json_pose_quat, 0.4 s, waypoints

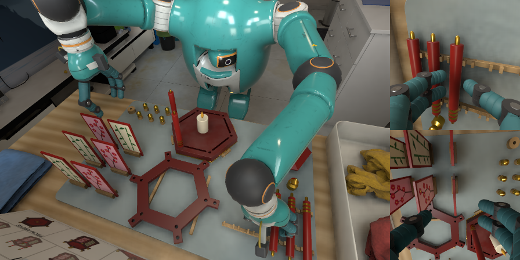R 552 -177 1020, 0 0 -100, -100 -1 0, 60, tips 0 -39 145, 12 38 147, -12 38 147. L 661 282 836, -12 34 -93, 0 -94 -34, 21, tips 0 20 146, 12 -19 147, -12 -19 147. Base. Camera 848 190 1340, -62 -27 -74, -33 94 -7
{"right": {"position": [0.552, -0.177, 1.020], "rotation": [0.002, 0.709, -0.705, 0.000], "gripper": 0.060, "thumb": [0.000, -0.039, 0.145], "index": [0.012, 0.038, 0.147], "middle": [-0.012, 0.038, 0.147]}, "left": {"position": [0.661, 0.282, 0.836], "rotation": [0.174, -0.983, -0.009, 0.061], "gripper": 0.021, "thumb": [0.000, 0.020, 0.146], "index": [0.012, -0.019, 0.147], "middle": [-0.012, -0.019, 0.147]}, "base": [0.000, 0.000, 0.000]}

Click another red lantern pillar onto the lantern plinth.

{"left": {"position": [0.661, 0.283, 0.834], "rotation": [0.173, -0.983, -0.009, 0.060], "gripper": 0.022, "thumb": [0.000, 0.020, 0.145]}}
